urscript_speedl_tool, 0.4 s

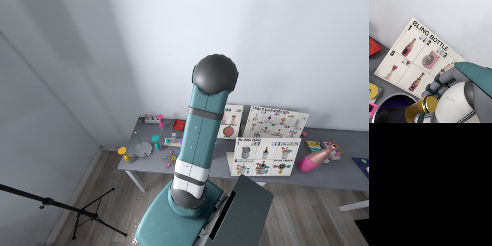R 142 698 528, 0 100 0, 34 0 94, 25, tips 15 24 125, 23 64 126, 6 66 126. Base. Head -52 49. Camera 993, 0 75 66, 100 0 0

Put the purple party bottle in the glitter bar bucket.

speedl(in_tool([0.002, -0.003, -0.056, 0.00, 0.00, 0.00]), a=5)
rq_move(93)
set_thumb([0.001, -0.041, 0.001])
set_index([0.002, 0.047, 0.001])
set_middle([0.000, 0.042, 0.001])
set_base([0.000, 0.000, 0.000])
set_head([0.00, 0.00])
